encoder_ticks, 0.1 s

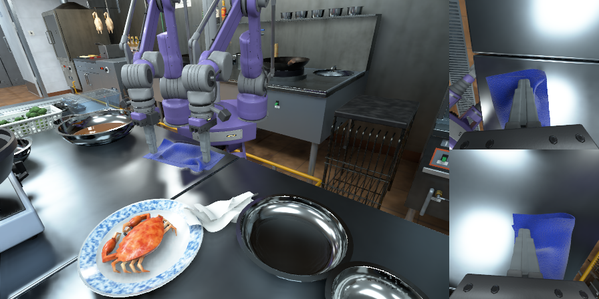R joints 7 -2 121 1 81 -61, 313 -218 827, 0 0 -100, -81 59 1, 0. L joints -26 17 116 -4 81 -100, 394 -38 827, 0 0 -100, 81 -59 0, 0. Torso joints 238. Camera 1032 0 1181, -89 3 -46, 5 100 -5
2125,2022,3427,2064,2965,1355,0,1748,2238,3362,1997,2973,916,0,238

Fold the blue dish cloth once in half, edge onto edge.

2128,2045,3456,2063,2963,1351,0,1750,2256,3384,1998,2972,914,0,238
